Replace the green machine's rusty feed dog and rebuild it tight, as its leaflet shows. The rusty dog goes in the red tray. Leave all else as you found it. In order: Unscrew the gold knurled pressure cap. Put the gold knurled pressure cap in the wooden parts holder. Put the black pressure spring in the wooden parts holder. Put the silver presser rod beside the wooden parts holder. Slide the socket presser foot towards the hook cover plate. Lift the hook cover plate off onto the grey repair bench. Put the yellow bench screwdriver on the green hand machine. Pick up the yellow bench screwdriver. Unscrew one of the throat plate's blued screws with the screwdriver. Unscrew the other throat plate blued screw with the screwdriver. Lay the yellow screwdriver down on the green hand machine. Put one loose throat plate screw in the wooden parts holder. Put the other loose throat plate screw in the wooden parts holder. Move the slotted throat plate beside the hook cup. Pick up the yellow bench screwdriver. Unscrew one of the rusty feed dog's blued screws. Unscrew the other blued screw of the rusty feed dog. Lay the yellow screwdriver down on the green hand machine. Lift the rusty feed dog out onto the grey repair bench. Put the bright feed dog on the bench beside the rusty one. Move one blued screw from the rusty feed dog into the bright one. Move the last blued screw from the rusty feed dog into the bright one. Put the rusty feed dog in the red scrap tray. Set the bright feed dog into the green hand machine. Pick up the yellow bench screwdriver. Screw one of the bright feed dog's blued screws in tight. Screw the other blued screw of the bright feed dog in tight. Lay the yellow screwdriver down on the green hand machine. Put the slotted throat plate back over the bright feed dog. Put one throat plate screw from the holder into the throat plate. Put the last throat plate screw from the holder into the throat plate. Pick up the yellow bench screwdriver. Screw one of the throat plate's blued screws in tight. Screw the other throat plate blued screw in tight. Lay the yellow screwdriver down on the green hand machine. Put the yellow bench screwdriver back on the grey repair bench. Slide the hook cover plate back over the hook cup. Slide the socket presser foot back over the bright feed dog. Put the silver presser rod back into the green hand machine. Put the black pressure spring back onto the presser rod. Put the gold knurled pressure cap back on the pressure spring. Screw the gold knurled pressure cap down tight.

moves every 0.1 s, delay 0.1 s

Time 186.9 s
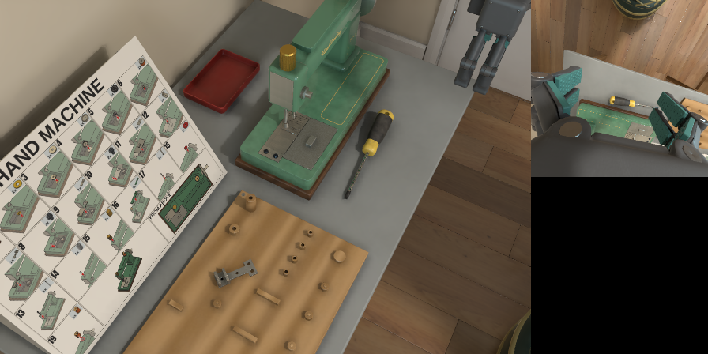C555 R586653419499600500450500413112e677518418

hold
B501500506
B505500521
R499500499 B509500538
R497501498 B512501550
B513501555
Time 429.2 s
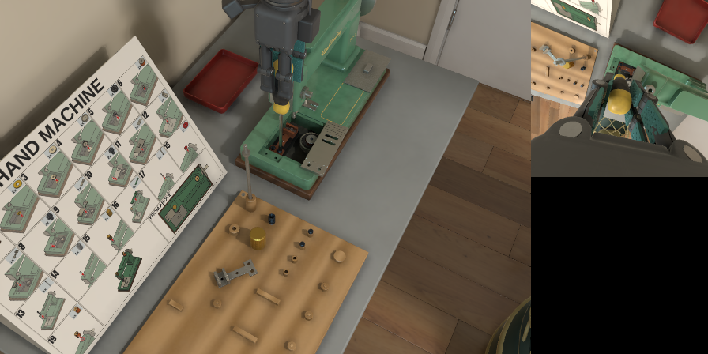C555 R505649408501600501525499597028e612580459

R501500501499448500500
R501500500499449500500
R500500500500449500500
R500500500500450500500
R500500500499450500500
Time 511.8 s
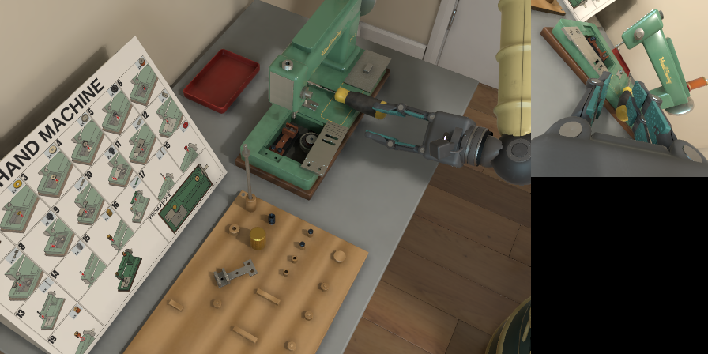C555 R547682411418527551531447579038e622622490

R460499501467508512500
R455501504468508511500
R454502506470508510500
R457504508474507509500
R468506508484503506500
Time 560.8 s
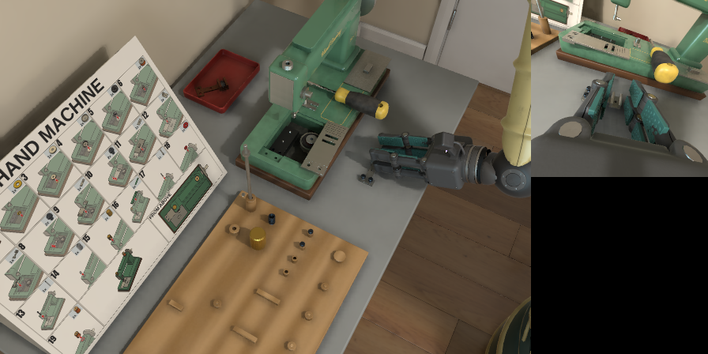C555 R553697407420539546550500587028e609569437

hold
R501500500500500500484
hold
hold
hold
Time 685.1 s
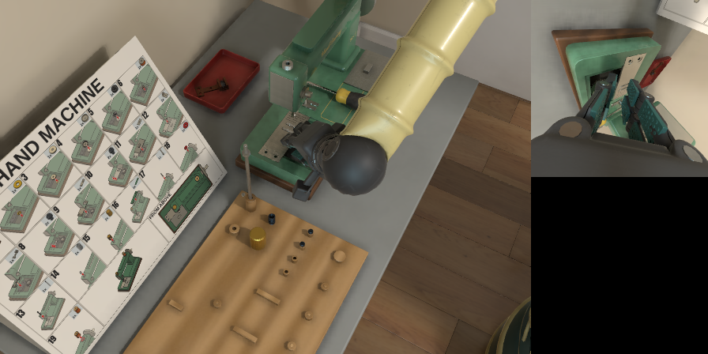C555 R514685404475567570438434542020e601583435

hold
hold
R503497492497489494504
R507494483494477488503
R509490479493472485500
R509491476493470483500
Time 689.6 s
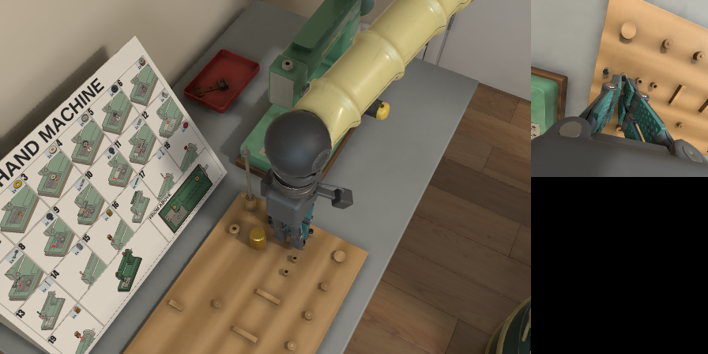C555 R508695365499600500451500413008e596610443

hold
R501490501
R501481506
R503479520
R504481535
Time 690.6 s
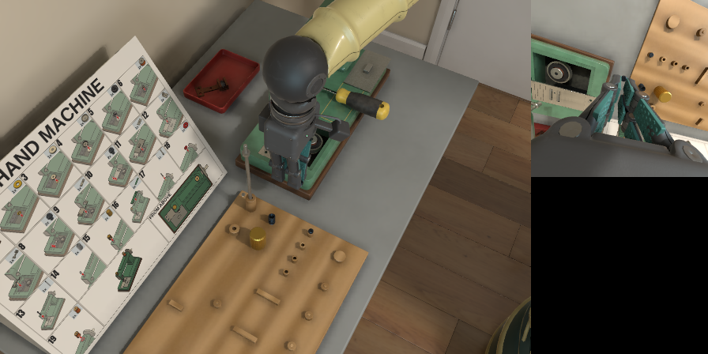C555 R506683392500600500451500413008e603606459

R482502535
R487506523
R491510513
R495507505
hold
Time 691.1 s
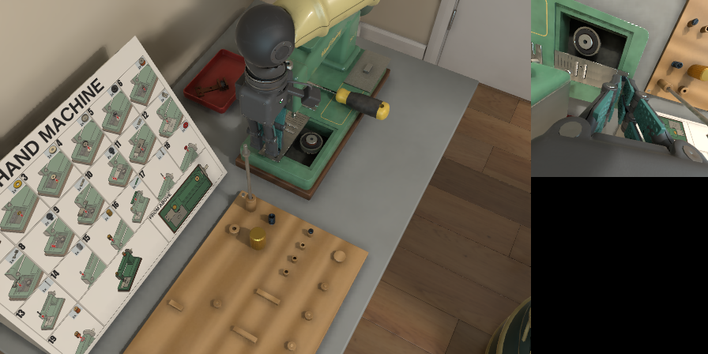C555 R498686406500600500451500413008e603610460

hold
hold
hold
R500501500
R500502500
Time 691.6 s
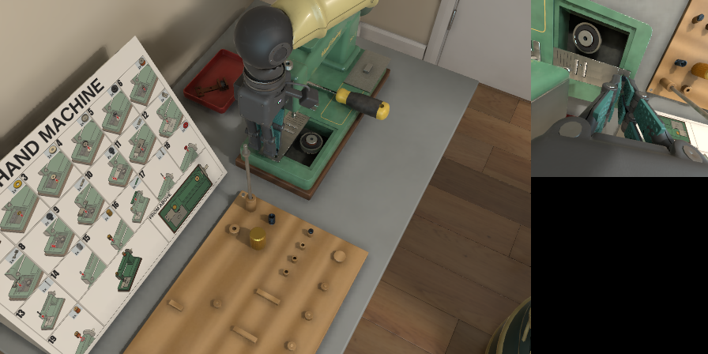C555 R498686406500600500451500413008e603610460

R500503500
R500503500
R500502500
R500501500
R500501500
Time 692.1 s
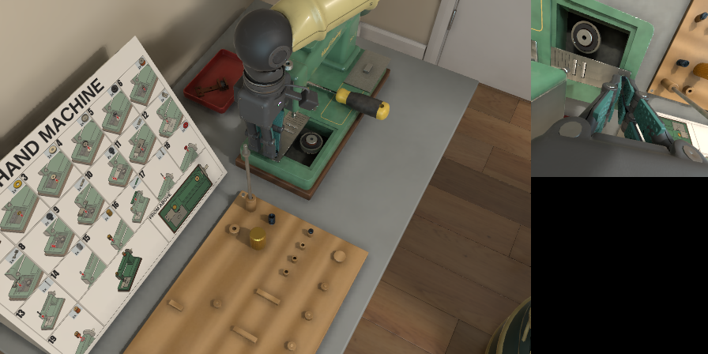C555 R498687406500600500451500413008e603610460

R500502500
R500502500
R500502500
R500502500
R500503500
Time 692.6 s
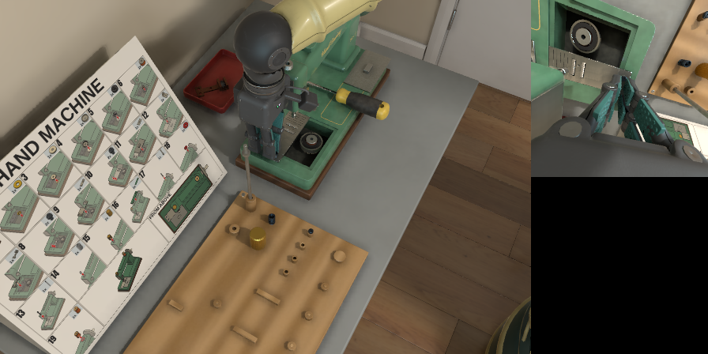C555 R498688406500600500451500413008e603611460

R501503500
R500502500
R500500500
hold
hold
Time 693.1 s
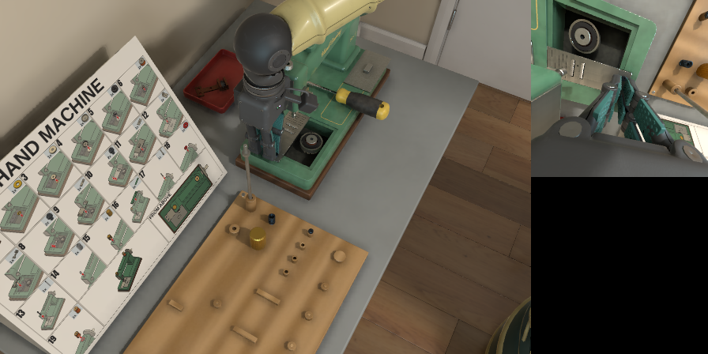C555 R498689406500600500451500413007e603611460

hold
hold
hold
R500500500500500500514
R500500500500500500510
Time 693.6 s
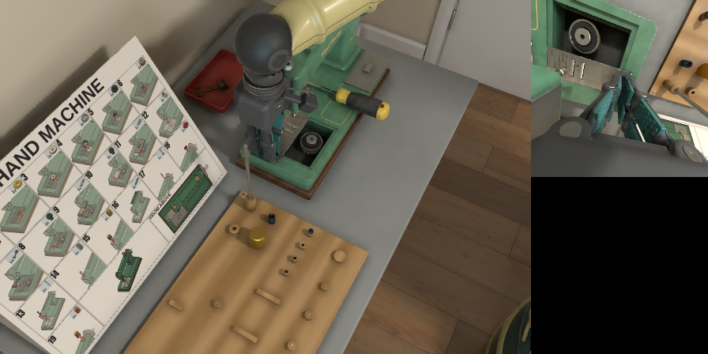C555 R498689406500600500451500413013e603611460

hold
hold
R500496499
R501488499
R504483494500500500503
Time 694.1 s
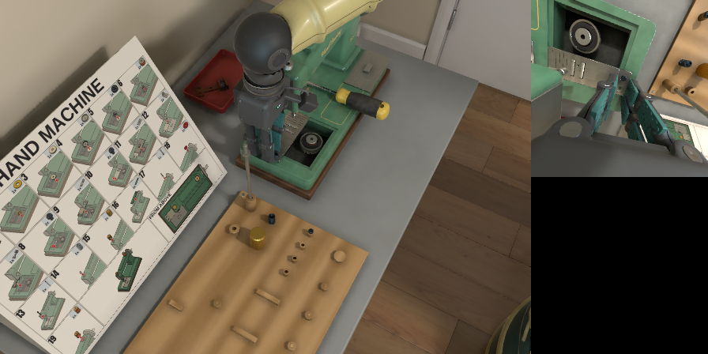C555 R498687406500600500451500413018e603610461

R511487482
R518493469500500500504
R522497462
R523500459
R520504457
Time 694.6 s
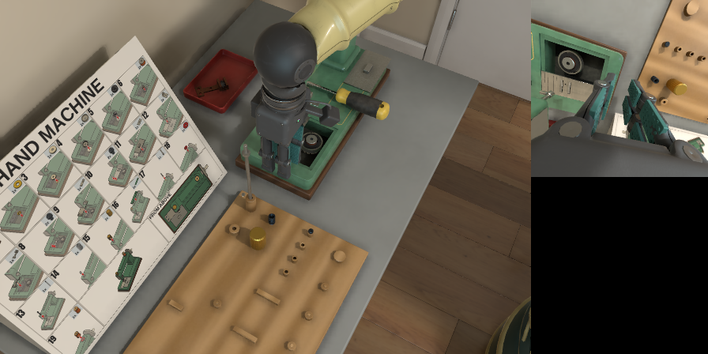C555 R507683389499600500451500413024e603605459

R516508457
R510513460
R504515468500500500505
R501515482
R500513493
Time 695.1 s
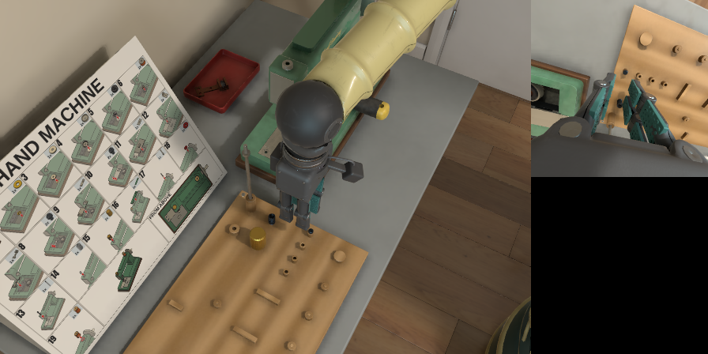C555 R512690371499600501451500413029e599607450

R500507499500500500497
hold
hold
hold
hold
hold
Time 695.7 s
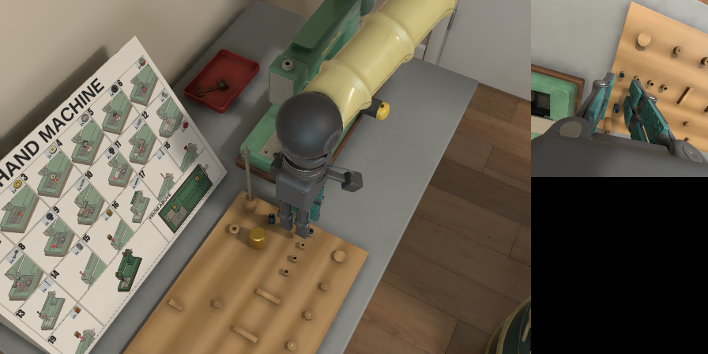C555 R512692371499600501451500413026e599608449

R501507501500500500490
R501513501
R501512501
R500507500
R500503500
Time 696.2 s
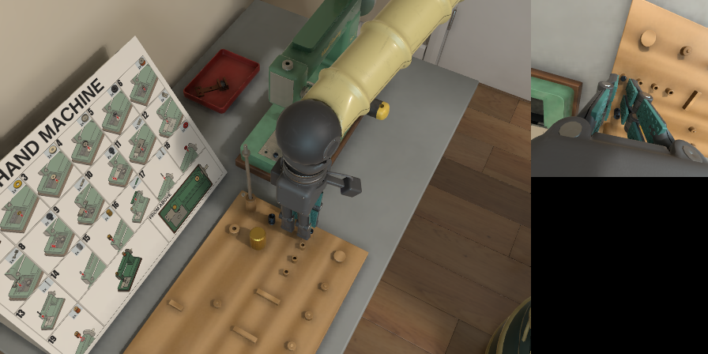C555 R512697371499600501451500413016e598610450

hold
R500500500500500500484
R501500500
hold
hold
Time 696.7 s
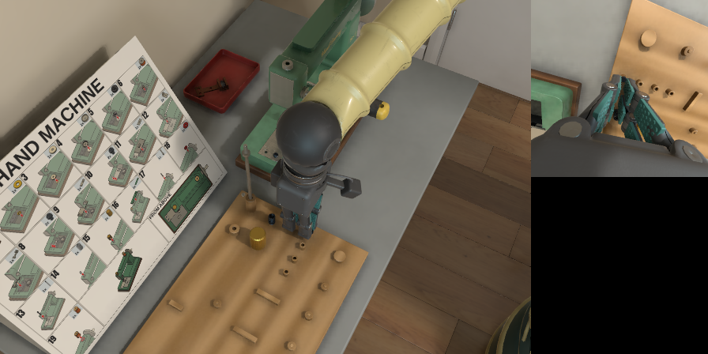C555 R512697371499600501451500413008e598610450

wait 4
R500499500
R500497500
R500495500
R500494500
R500496500
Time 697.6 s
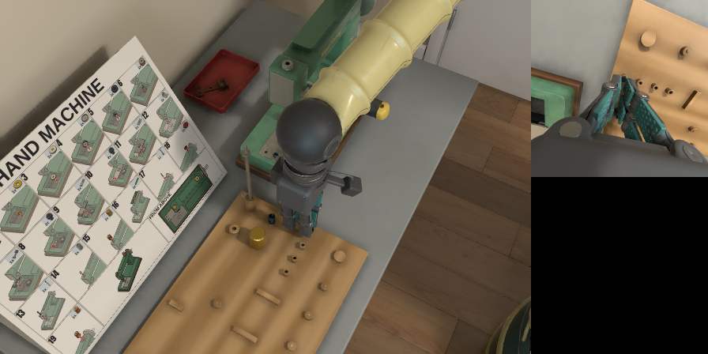C555 R512695371499600501451500413008e598609450

hold
hold
R500490501
R499480505
R497475518
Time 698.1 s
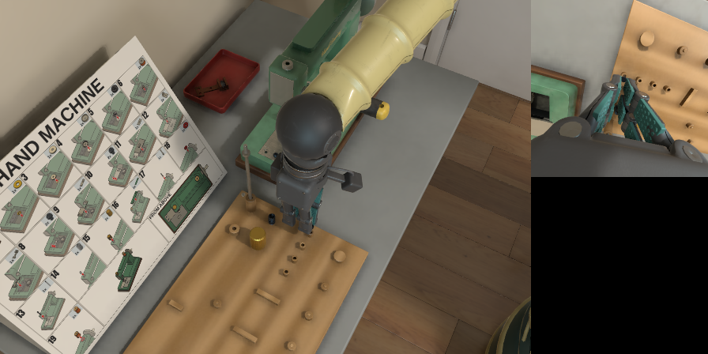C555 R512691372499600501451500413008e599607451

R494477530
R487484538
R481490541
R477495540
R475498540
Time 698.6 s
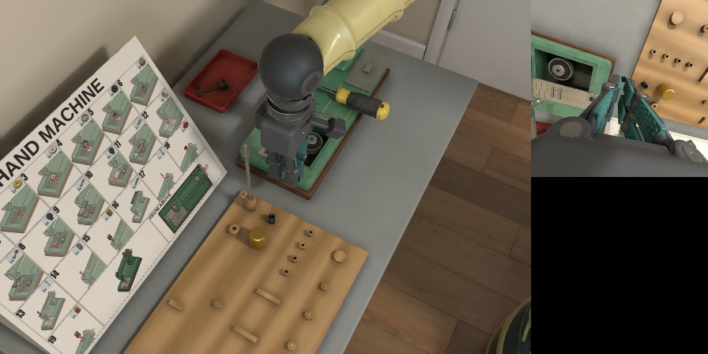C555 R504682393500600500451500413008e603606458

R476501537
R478503532
R485507522
R491509512
R496507504
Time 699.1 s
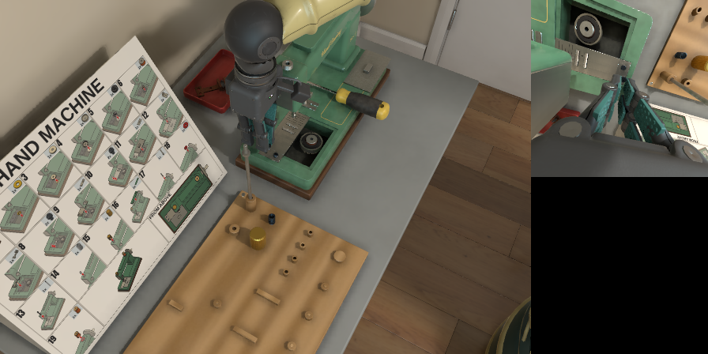C555 R494685408500600500451500413008e602611458

hold
hold
hold
hold
R500501500
R500502501
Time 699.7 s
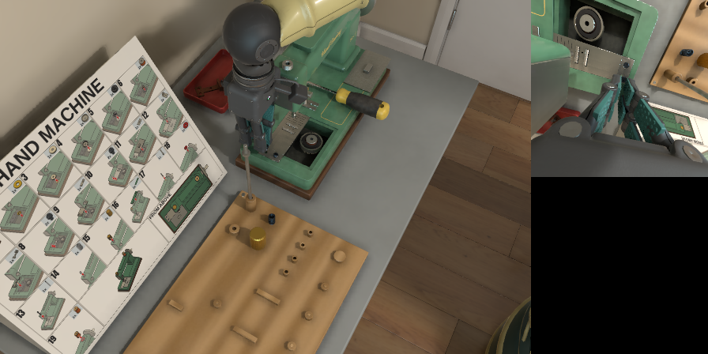C555 R494686408500600501451500413008e602611458

R500503501
R500503500
R500502500
R500501500
R500501500
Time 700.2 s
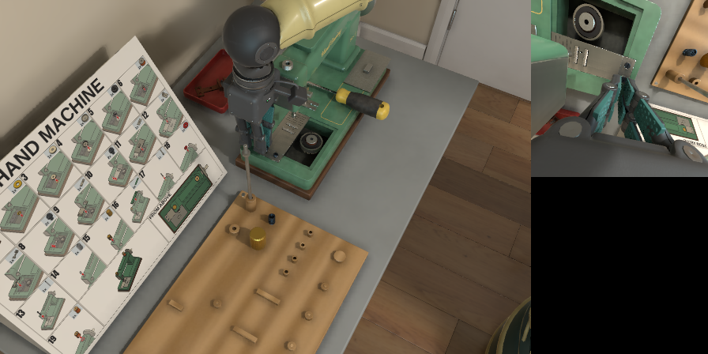C555 R494687408500600501451500413008e602612458

R500502500
R500502499
R500502499
R500502500
R500502500
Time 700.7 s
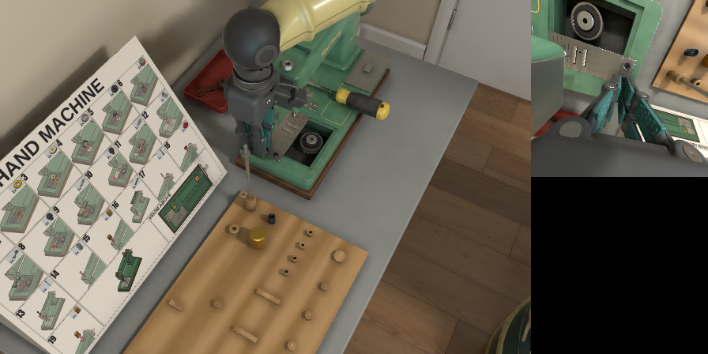C555 R494688408500600501451500413008e601613458

R500502500
R500502499
R500500500
hold
hold
hold
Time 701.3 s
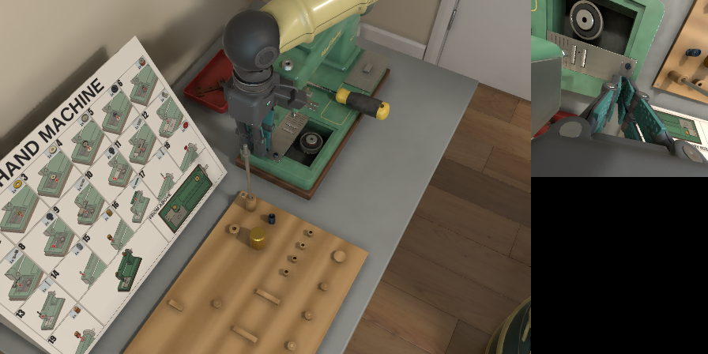C555 R494689408500600501451500413008e601613458

hold
hold
R500500499500500500515
R500500499500500500510
hold
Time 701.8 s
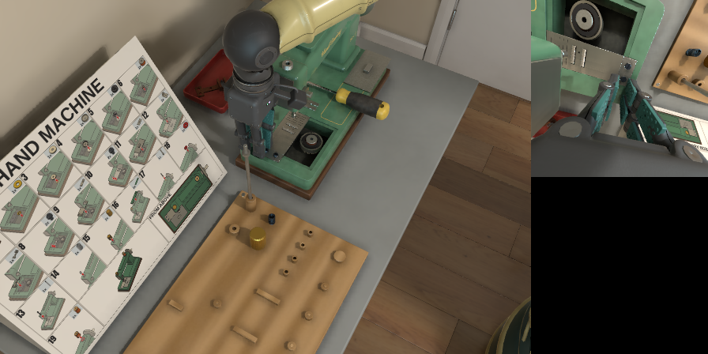C555 R494689408500600501451500413020e601613458

hold
R500498500
R501489499
R505480497500501501505
R520477488501504502500
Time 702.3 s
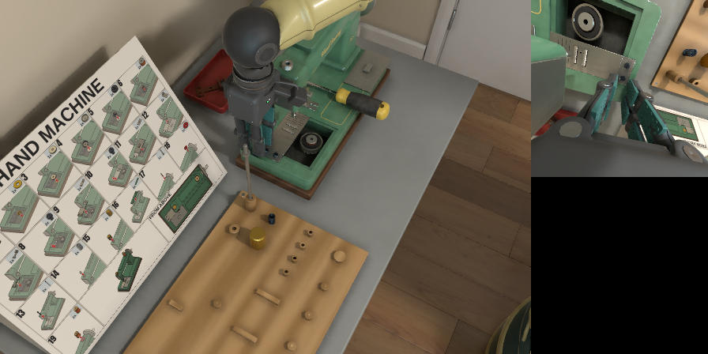C555 R494685408499600501450500413018e602610459

R535480477502506503510
R545481471502507505500
R551482470502509506503
R550487480502514511500
R548494491502519517500
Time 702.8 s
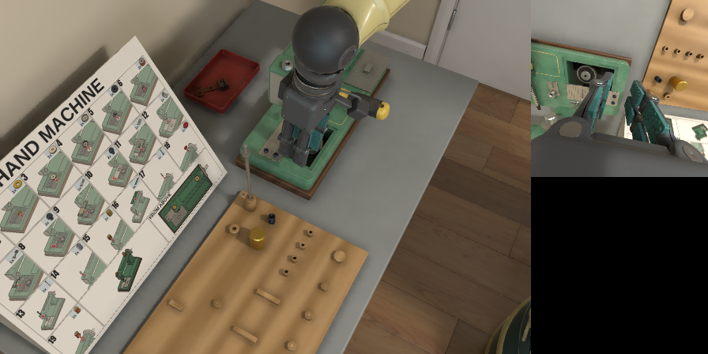C555 R518675394485599506436496424031e613593470

R542499502501521520500
R536502508500521521500e526480522
R534504510500522522500e521494523
R534504512500523523504e515498517
R533505513500522524500e509498510
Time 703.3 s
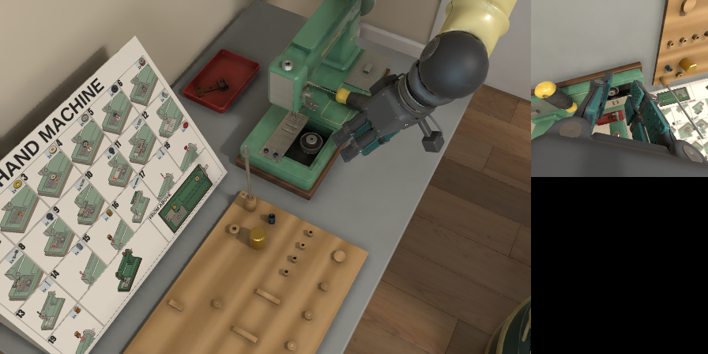C555 R539676399451584521419464454031e626584482

R532506513499522525508e504503506
R528508516498521527500e499512506
R524510519497518529504e495521506
R520512520496515530500e493529508
R516514521495514531505
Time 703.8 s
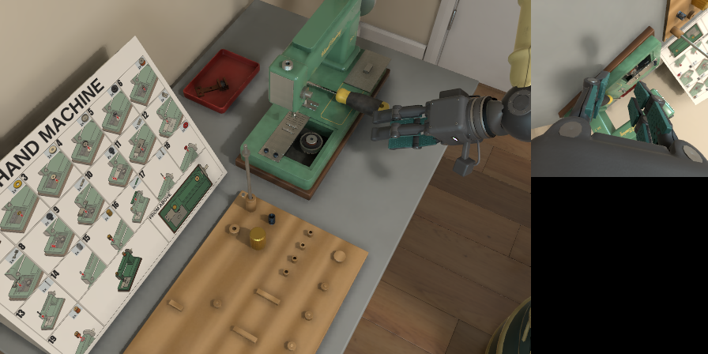C555 R553679407426556538435426482043e627589485

R513515522495513532500
R512515523495512533503
R512514520496510530500
R510512517497508524500
R505508511499505515500
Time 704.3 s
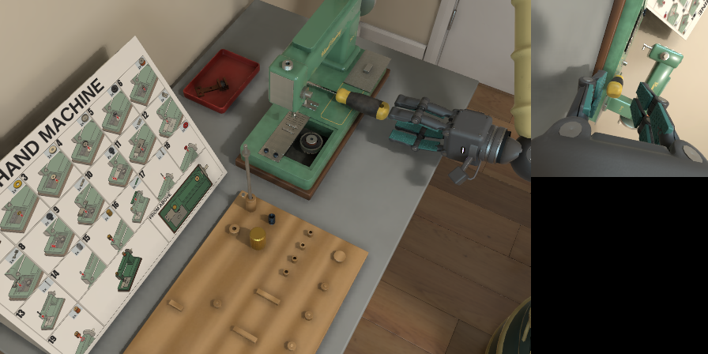C555 R561687419415511551489401502052e621613488

R502504504
hold
R500500500500501500500
hold
hold
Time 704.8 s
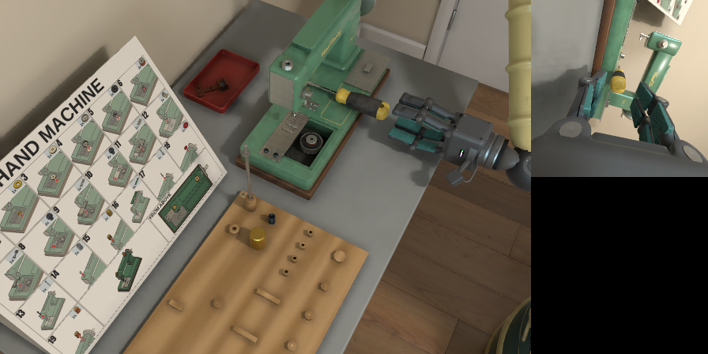C555 R561688420415506553494400502052e620616487

hold
R491502505500500500497
R483503511500500500495
R480502514
R480501513
R482501510e505499506
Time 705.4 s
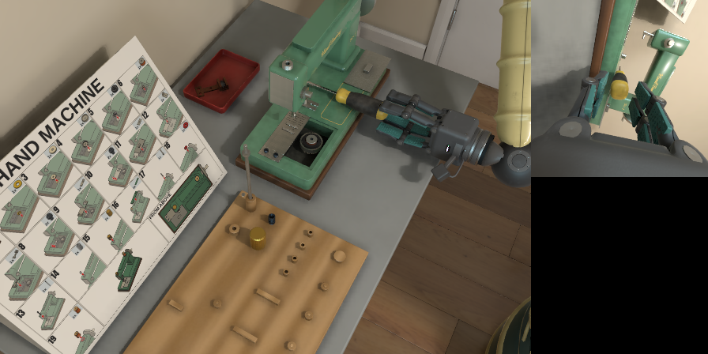C555 R554689424416506553494400502047e622615489

R486501508e504502504
R493500505
hold
hold
R500500499500500500460
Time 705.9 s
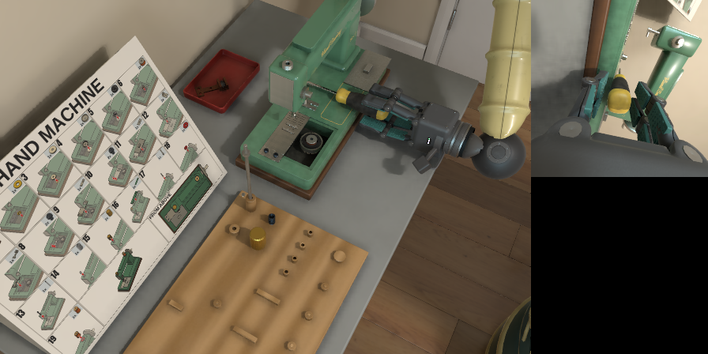C555 R549689427415506553494400502047e623615490

R499500500500500500460
R500500500500500500460
R500500500500500500471
hold
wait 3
R500496499
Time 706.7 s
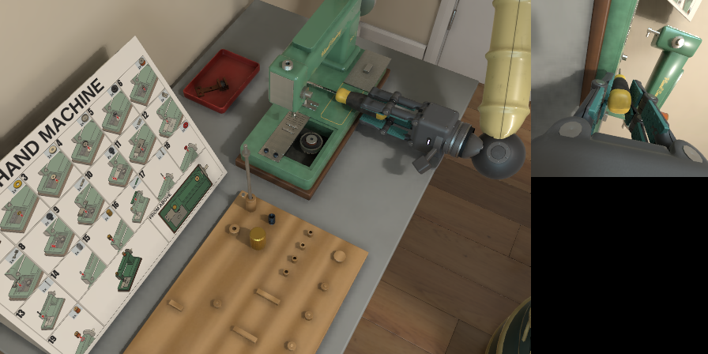C555 R549689428415506553494400502028e623615490

R500491499500500499500
R501483500498499495500
R502476501494499491500
R504466501490499485500
R506459499488499480500
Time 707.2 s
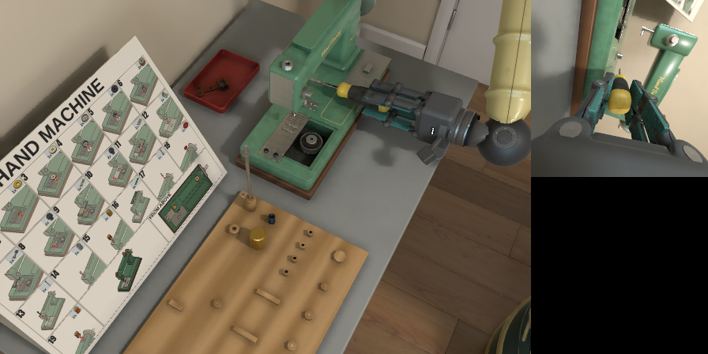C555 R550681428416519552483402509028e631605496

R508456496487499477500e539470523
R510456493486499476500e535476518
R510458492485499476500e530474512
R509458490486499475500e523474506
R501461488488495474500e512480499
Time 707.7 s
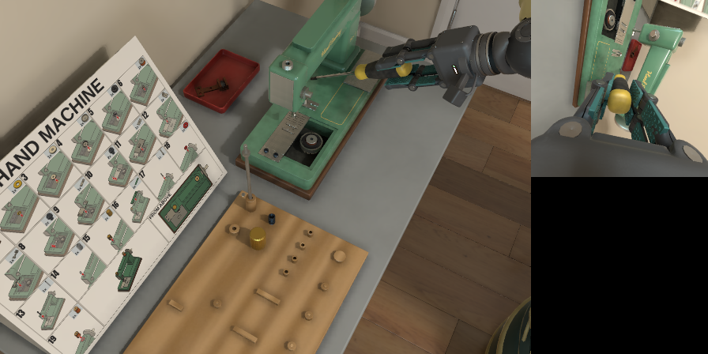C555 R555658425435565539443424532028e649589504

R487468486490490473500e499485493
R474475485492485473500e485491486
R466480484493481474500e474498480
R462483483494480475500e465502473
R461485483495479477500e459505467
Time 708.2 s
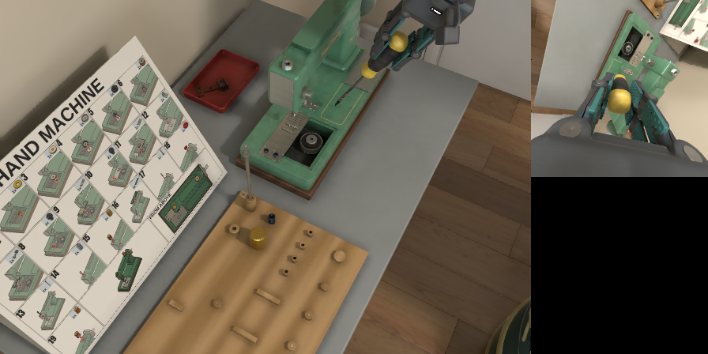C555 R544642417472595514407469521028e639585495

R458489481497478482500
R456496480498478488500
R456500478499478493500
R456502478499477496500
R457503481499478497500
